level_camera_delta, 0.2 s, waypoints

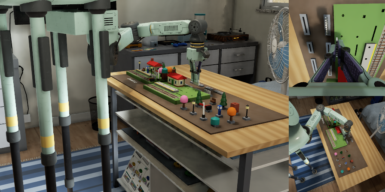R 247 396 1605, 1 100 1, -89 1 -46, 3. Base. Camera 478, 0 29 96, 100 0 0

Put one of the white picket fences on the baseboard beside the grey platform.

R446506498499499502497 B500500500
